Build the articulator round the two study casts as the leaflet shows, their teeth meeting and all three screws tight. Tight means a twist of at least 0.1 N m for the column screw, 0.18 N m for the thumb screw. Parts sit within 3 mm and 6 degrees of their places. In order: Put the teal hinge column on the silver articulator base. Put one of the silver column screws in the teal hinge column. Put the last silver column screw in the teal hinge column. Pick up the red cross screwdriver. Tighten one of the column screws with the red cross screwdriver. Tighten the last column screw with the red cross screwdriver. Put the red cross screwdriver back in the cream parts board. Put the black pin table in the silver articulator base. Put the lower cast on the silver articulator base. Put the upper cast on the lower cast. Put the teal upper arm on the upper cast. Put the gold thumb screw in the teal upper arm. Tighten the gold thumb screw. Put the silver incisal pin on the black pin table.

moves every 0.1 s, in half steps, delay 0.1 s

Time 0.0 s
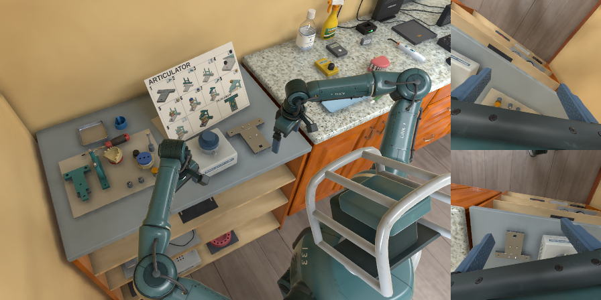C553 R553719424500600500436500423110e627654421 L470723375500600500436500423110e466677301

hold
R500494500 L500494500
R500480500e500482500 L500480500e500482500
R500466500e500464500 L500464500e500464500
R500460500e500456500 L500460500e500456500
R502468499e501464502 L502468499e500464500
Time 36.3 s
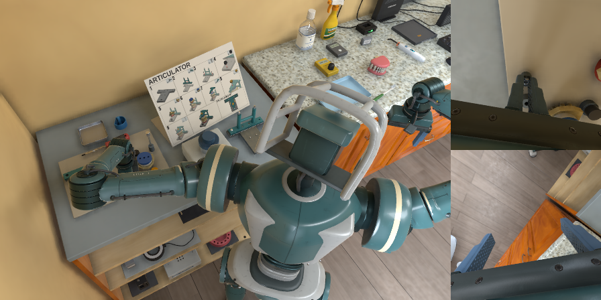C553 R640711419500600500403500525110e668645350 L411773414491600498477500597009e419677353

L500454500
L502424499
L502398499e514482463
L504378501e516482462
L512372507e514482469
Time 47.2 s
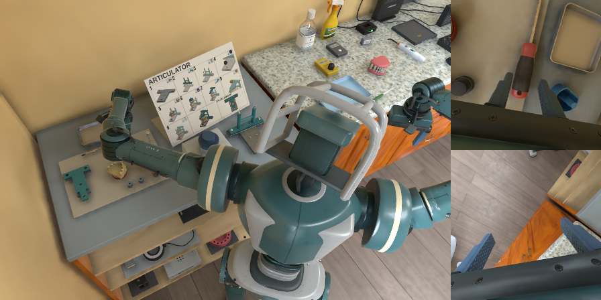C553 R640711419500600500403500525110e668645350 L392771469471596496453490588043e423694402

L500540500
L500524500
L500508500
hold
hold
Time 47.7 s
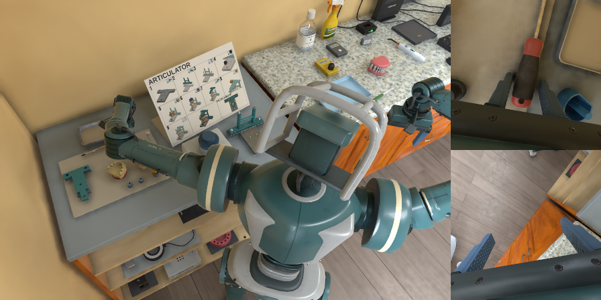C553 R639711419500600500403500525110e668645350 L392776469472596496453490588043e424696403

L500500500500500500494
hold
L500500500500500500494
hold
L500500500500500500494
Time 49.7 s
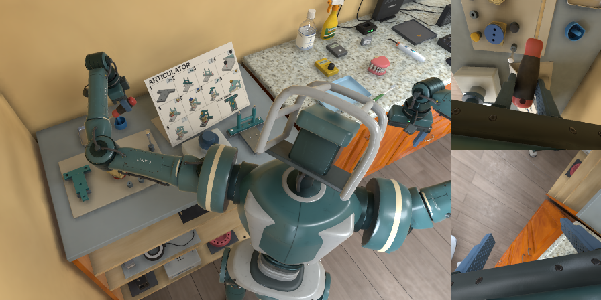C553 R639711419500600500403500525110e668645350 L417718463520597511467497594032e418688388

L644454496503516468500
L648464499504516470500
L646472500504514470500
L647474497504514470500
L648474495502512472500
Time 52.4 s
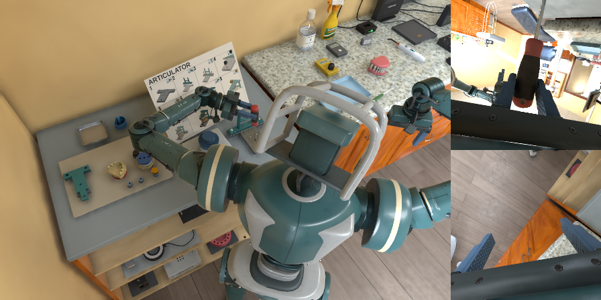C553 R639711419500600500403500525110e668645350 L533734469595523481520500598032e437708420

L507506502
hold
L502506501502500508500
L500508500506500521500
L500508500508500533500
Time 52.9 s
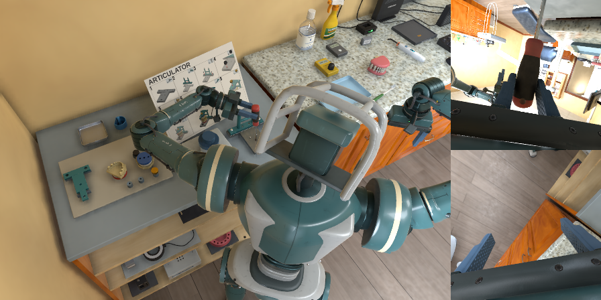C553 R639711419500600500403500525110e668645350 L534734470595526480521500598032e438706421

L498510501509500537500
L496514501509500537500
L494514502509500537500
L496514501509500537500
L494516502509500539500
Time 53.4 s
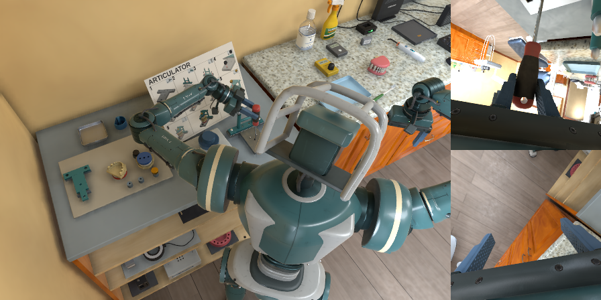C553 R640711419500600500403500525110e668645350 L534735470582554483521500598032e438699424

L494516502509500539500
L494514502507500540500
L494514502507500540500
L496514501509500539500
L494514500509500539500
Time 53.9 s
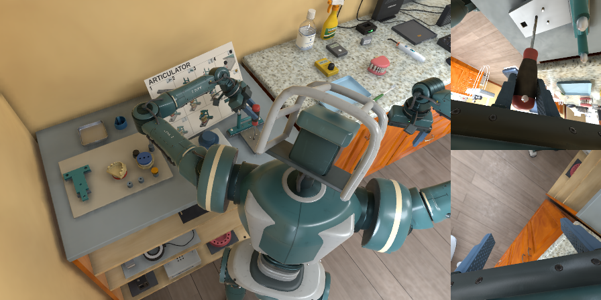C553 R640711419500600500403500525110e668645350 L533736470561579487521500598032e443693429

L492514500509500539500
L492512502509500537500
L492512502509500537500
L494514502507500540500
L492514502507500540500
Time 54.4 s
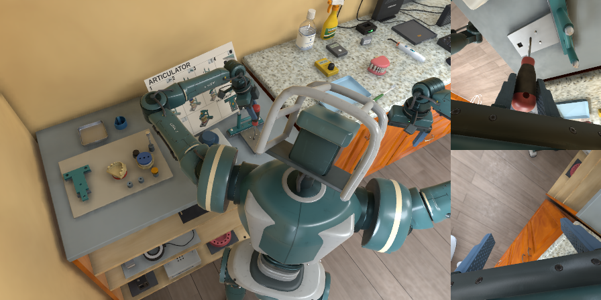C553 R639711419500600500403500525110e668645350 L531737470533594493521500598032e451687435

L492512502507500531500
hold
hold
hold
hold
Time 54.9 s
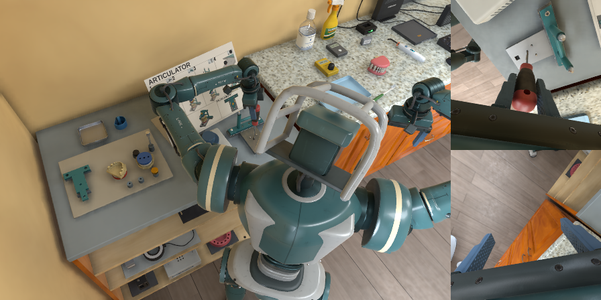C553 R639711419500600500403500525110e668645350 L530737470518598496521500598032e454684437

L498508501
L496508501502500508500
L496506501502500514500
L496506499503500518500
L496506501506500519500
L496506501504500515500
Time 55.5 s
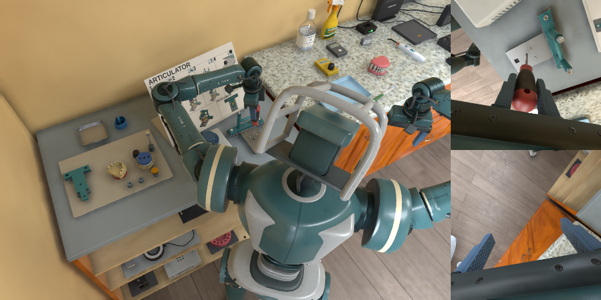C553 R640711419500600500403500525110e668645350 L530737470511599498521500598032e457683438

hold
hold
hold
L498506501501500502490
L498502501
L498488501
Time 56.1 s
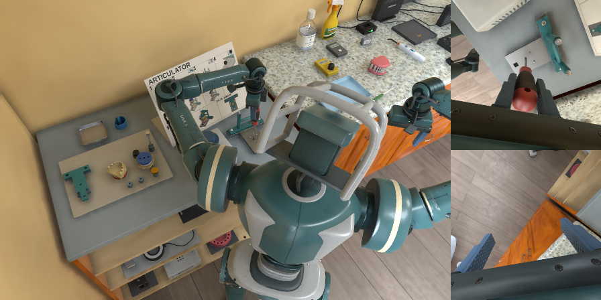C553 R640711419500600500403500525110e668645350 L530737471505600499521500598032e459682439

L496472499501498502500
L472460489501492502500
L444458485499484504500
L420464502500476506500
L415472529500472508500
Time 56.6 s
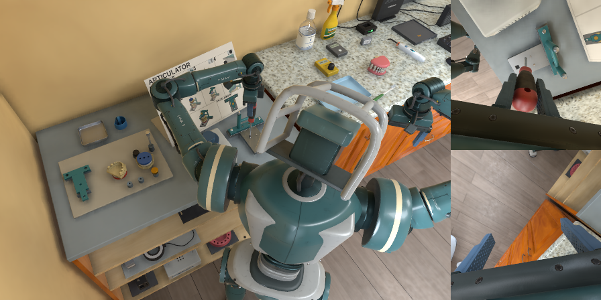C553 R640711419500600500403500525110e668645350 L522729469502600500513500599032e452679435

L433484555500474506500
L459498568502478506500
L481516549501488504500
L494526523
L499520504
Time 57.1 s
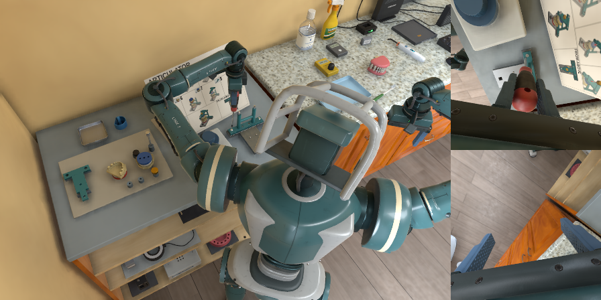C553 R640711419500600500403500525110e668645350 L509728481498600500495500600031e451680435

hold
L500500500
hold
hold
L502504501
L502510501
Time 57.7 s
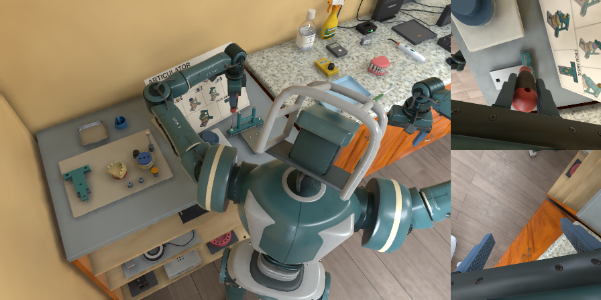C553 R639711419500600500403500525110e668645350 L509730481498600500495500600031e451680435

L502520499
L500524500500508500500
L500518500500548500500
L500510500500590500500e498502499
L500512500498616501500e500500500
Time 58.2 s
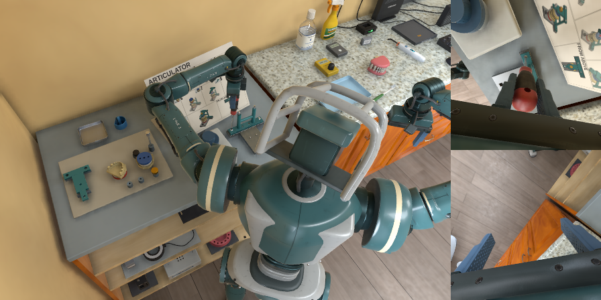C553 R640711419500600500403500525110e668645350 L509733481498600500527500596032e451681435

L498512501498620501500e498502499
L498510501498622501500
L498510501498622501500
L500510500498620501500
L500510500498622501500
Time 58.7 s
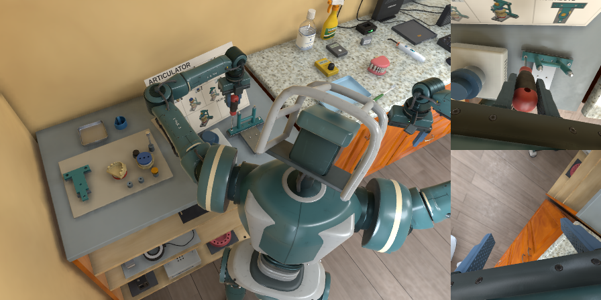C553 R640711419500600500403500525110e668645350 L510733481498600501598501521032e451682435

L498510501498622501500
L498510501498622501500e498502499
L498510501498620501500e500500500
L498510501498620501500e498504499
L498510501498622501500e498504499
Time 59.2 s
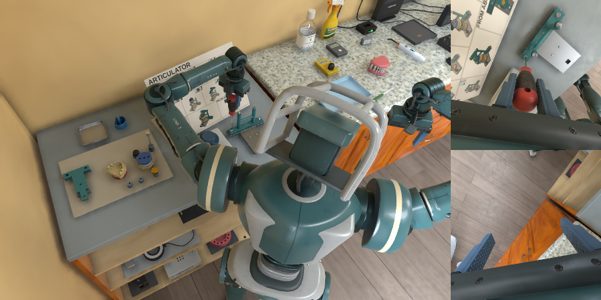C553 R640711419500600500403500525110e668645350 L510733481499600501564501423032e451683435

L498510501498622501500
L498510501498622501500
L496510501498622501500
L496510501498622501500
L496510501498620501500
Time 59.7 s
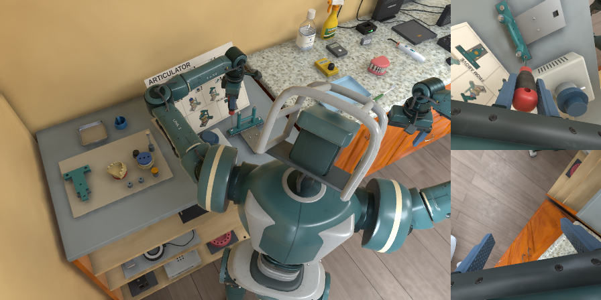C553 R640711419500600500403500525110e668645350 L510733481500600500462500408032e451684435

L497510503498620501500e498504499
L497510503498622501500e500498500
L499510502501622502500
L499510502501622502500
L499510502500620500500
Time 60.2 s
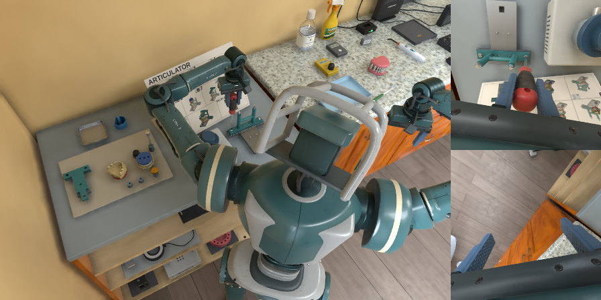C553 R640711419500600500403500525110e668645350 L510733481499600499400499491032e451684435

L499510502500612500500
L499510502500574500500
L499510502501530502500
hold
hold
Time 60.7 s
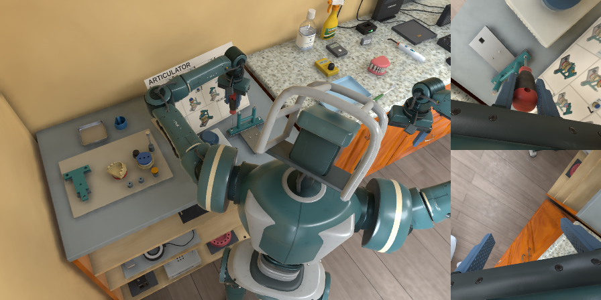C553 R640711419500600500403500525110e668645350 L510733481498600499410499543031e451685435

L497502503
L497494503502492499500
L497492503502452499500
L498492501502408501500e497490497
L501498498502384501500e499488498
L503500497502378499500
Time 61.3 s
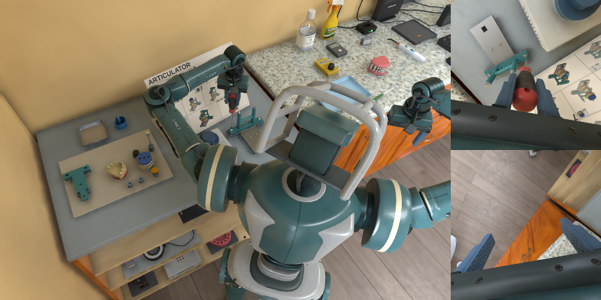C553 R639711419500600500403500525110e668645350 L509732481499600499400499501031e451683435

L502500499502378499500
L500500500502378499500
L500500500502378499500
L499500498502378499500
L500500500502378499500e500494500
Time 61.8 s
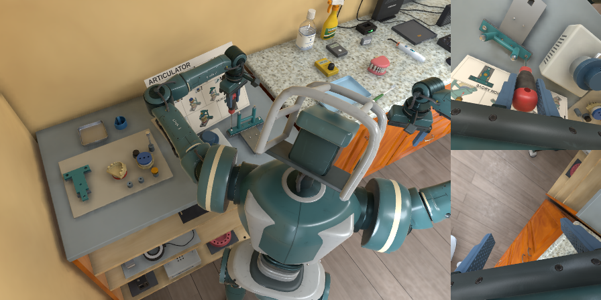C553 R639711419500600500403500525110e668645350 L510732481499600500454500411031e451683435

L500500500502380499500
L502500501502378499500
L502502499502378499500
L500500500502378499500
L500498500502378499500e499492498
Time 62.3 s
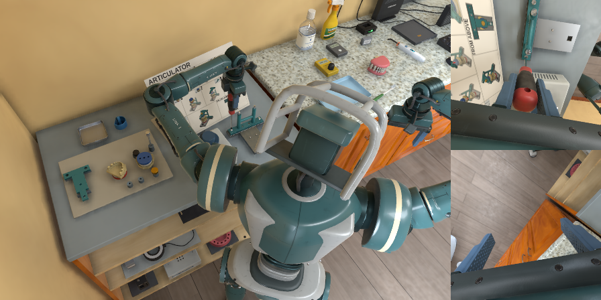C553 R639711419500600500403500525110e668645350 L510732482499600501549501413031e451683435

L501498502502378499500
L502498501502380499500
L500500500500378500500
L500502500500378500500
L500500500502378499500e502492501
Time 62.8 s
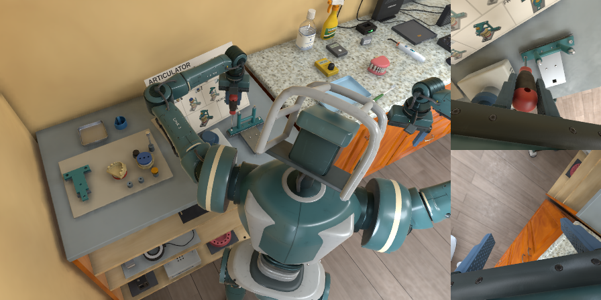C553 R640711419500600500403500525110e668645350 L509732482498600501599501515031e451682435

L500500500502378499500
L498498501502378499500
L498500501500386500500
L500498500500428500500
L502500499500472500500
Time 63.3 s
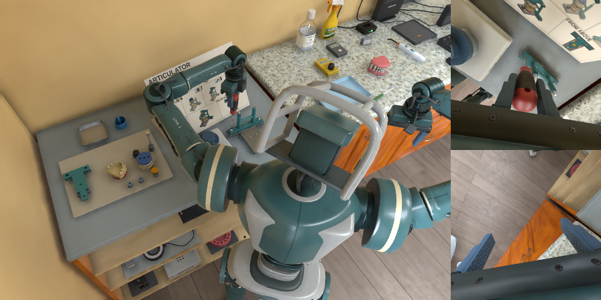C553 R639711419500600500403500525110e668645350 L509732482498600500544500590031e451681435

hold
L500500500
L499500498500500500500
hold
L501498498
hold
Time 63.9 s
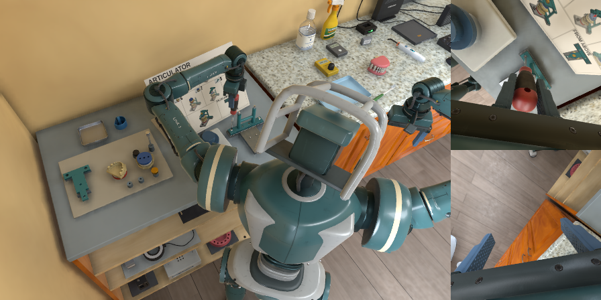C553 R639711419500600500403500525110e668645350 L509732481498600500532500595031e451681435

hold
L500500500
hold
L500502500
L500508500
L500516500500508500500
L500514500500548500500
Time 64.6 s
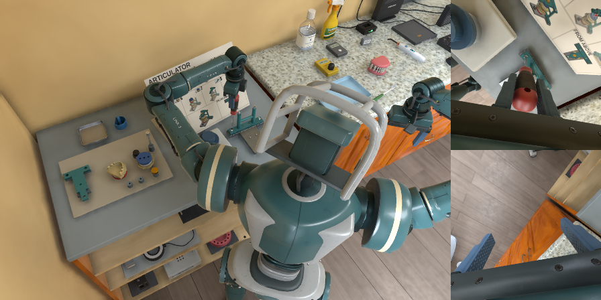C553 R639711419500600500403500525110e668645350 L509733481498600500534500594032e451681435

L500512500498592501500e500502500
L500512500498616501500e500500500
L500510500498622499500
L500512500498624499500
L500512500498624499500
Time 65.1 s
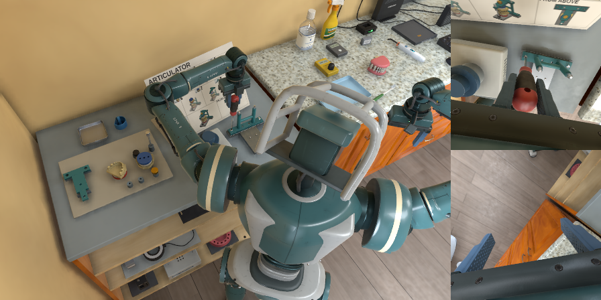C553 R639711419500600500403500525110e668645350 L510733481498600501597501526032e451682435

L500512500498624501500
L498512501498624501500
L498510501498624499500e498502499
L496510501498624499500e498500499
L498510499498624501500e498502499
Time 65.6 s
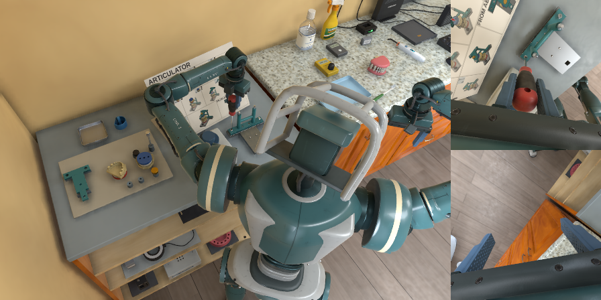C553 R640711419500600500403500525110e668645350 L510733481499600501567501425032e451682435

L498512501498622501500
L498512501498622501500
L497512503498624501500
L496512501498624501500
L496512501498622501500
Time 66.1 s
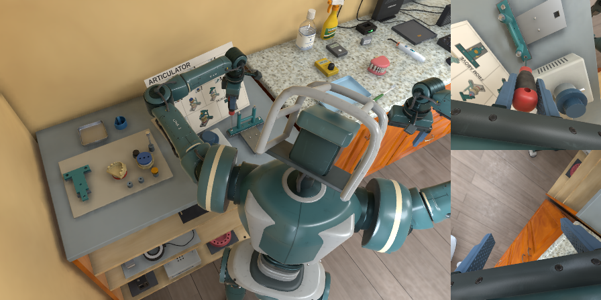C553 R640711419500600500403500525110e668645350 L510733481499600500463500407032e451684435

L498512501498622501500e500500500
L499512502498622501500
L499512502498624501500
L499512502498624501500
L501512502498624501500
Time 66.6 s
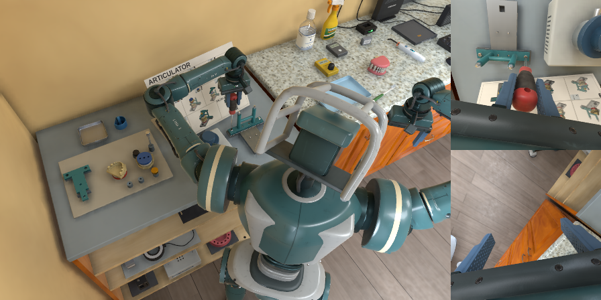C553 R640711419500600500403500525110e668645350 L510733480499600500401499490032e451684435

L501510502498616501500
L501504502498574501500
L500496500500522500500
L500494500502458499500e497488497
L498494501502408499500
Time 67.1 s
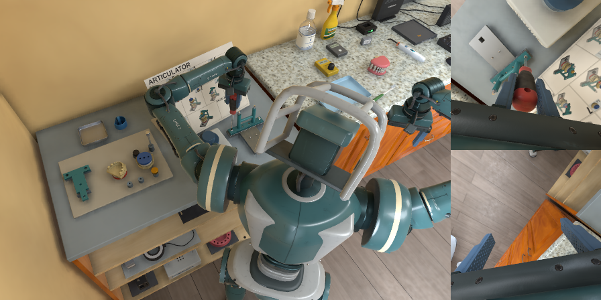C553 R639711419500600500403500525110e668645350 L510733481498600500405498531031e451684435

L498496501502384499500
L500500500502378499500
L501500498502378499500
L501500498502378499500
L499498498502378499500e500494500
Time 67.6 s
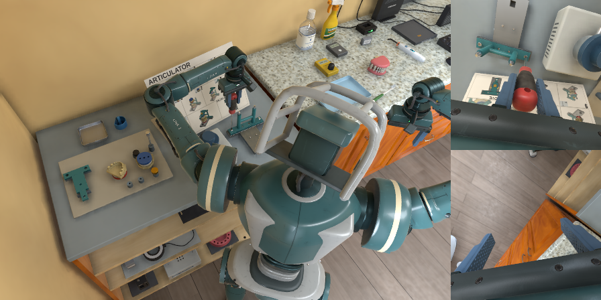C553 R639711419500600500403500525110e668645350 L510733481499600500427499431031e451683435

L500500500502378499500
L500500500502380499500
L500502500502378499500
L500498500502378499500e499490498
L500498500502378499500
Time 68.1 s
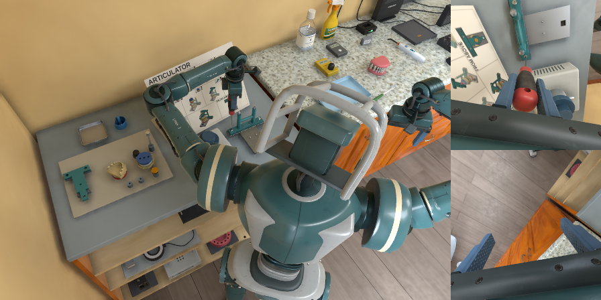C553 R639711419500600500403500525110e668645350 L510733481499600500528500404031e451682435

L501498502502378499500
L500500500502378499500
L500500500502378499500
L500500500502378499500
L500500500500378500500e505492503
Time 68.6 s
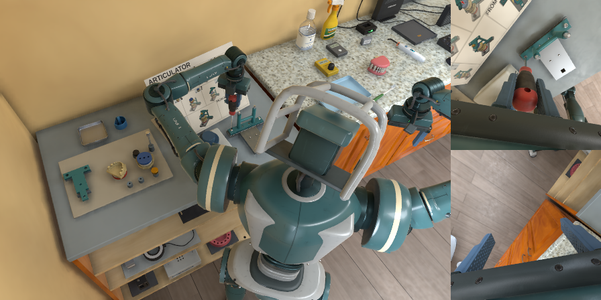C553 R639711419500600500403500525110e668645350 L510732481499600501598501482031e451682435

L500500500500378500500
L502498499502378501500
L500500500502378501500
L501498502502380499500
L501498502502386499500e499492498
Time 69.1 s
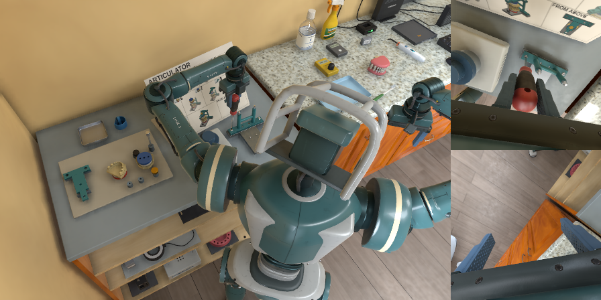C553 R639711419500600500403500525110e668645350 L509732481498600501561501579031e451681435

L500500500500426500500
L500500500500472500500
hold
hold
L500508500500500500500
L500516500500508500500
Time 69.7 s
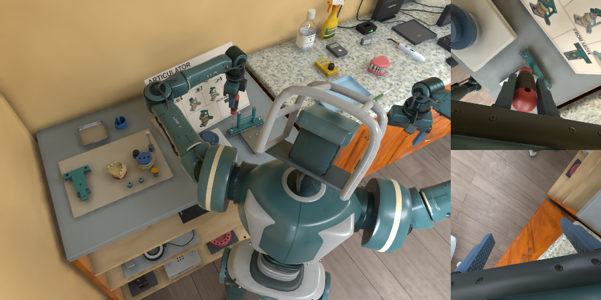C553 R639711419500600500403500525110e668645350 L509733481498600500533500594031e451680435

L500514500500548500500
L501512502498592501500
L501510502498616499500
L500510500498622499500
L499510498498624499500e495504497
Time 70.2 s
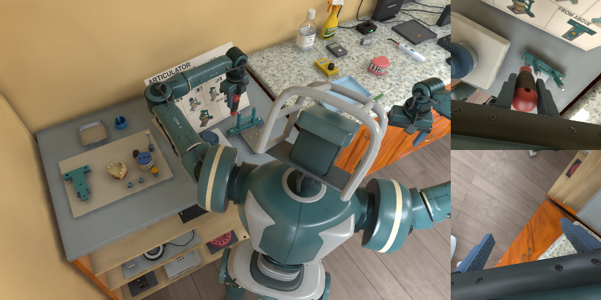C553 R640711419500600500403500525110e668645350 L510733481498600500577502564032e452681435

L499510498498624501500e498502499
L500510500498624501500e498504499
L498512501498624499500e495506497
L498512501498624499500
L498510501498624501500
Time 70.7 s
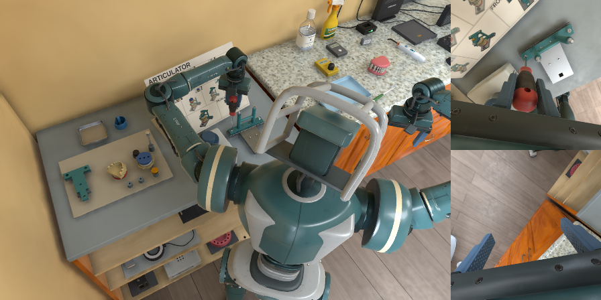C553 R640711419500600500403500525110e668645350 L510733481499600501592502461032e451681435

L500510500498624501500
L498510501498624501500
L498510501498622501500
L498510501498622501500e498502499
L499510502498624501500e498502499
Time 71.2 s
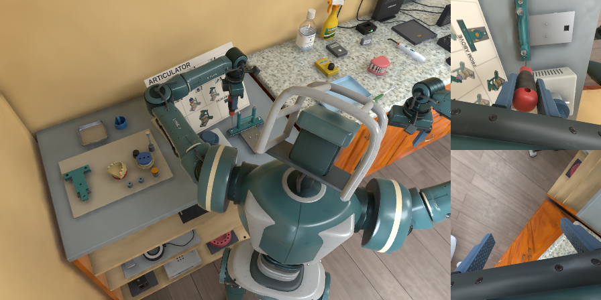C553 R640711419500600500403500525110e668645350 L510734481499600500507501400032e451683435

L499510502498624501500e498502499
L499510502498624501500
L499510502498622501500
L499510502498622501500
L499510502498622501500
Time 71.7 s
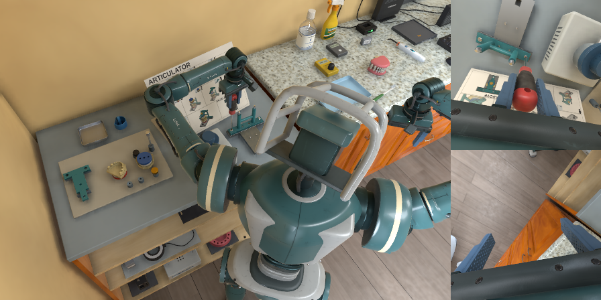C553 R640711419500600500403500525110e668645350 L510734481499600499409499458032e451683435

L498510501498624501500
L498508501498616501500e500500500
L498502501500576500500
L498494501500522500500
L498492501500458500500
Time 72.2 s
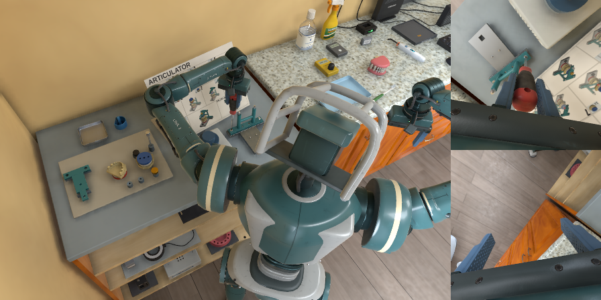C553 R640711419500600500403500525110e668645350 L510734480498600500410498543031e451684435

L500494500502408499500
L500498500502384499500
L500500500502378499500e502494501
L500498500502378499500
L502498499502380499500
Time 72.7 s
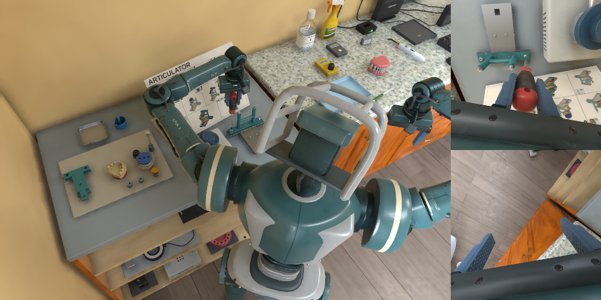C553 R639711419500600500403500525110e668645350 L510733481499600500409499458031e451683435

L500500500502380499500
L500502500502378499500e500496500
L500500500502378499500
L502500499502378499500
L500500500502378499500
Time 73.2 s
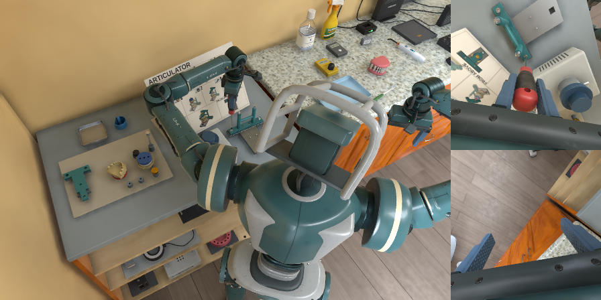C553 R639711419500600500403500525110e668645350 L510733481499600500495500400031e451682435

L500500500502378499500e499492498
L500500500502378499500
L502498499502378499500
L502500499502378499500
L500500500502380499500
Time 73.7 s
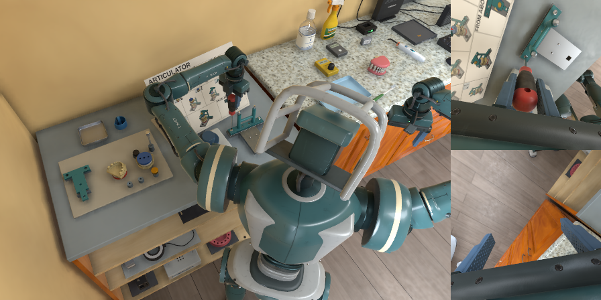C553 R640711419500600500403500525110e668645350 L510733481499600501587501451031e451681435

L500500500500378500500e499492498
L500498500500378500500
L501498502502378501500
L500500500502378501500
L500500500502378499500
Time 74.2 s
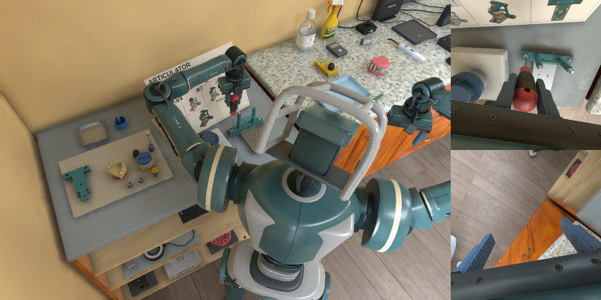C553 R640711419500600500403500525110e668645350 L510733481498600501589501546031e451680435

L500500500502388499500
L500498500500428500500
L500500500500472500500
hold
L500500500500500500500
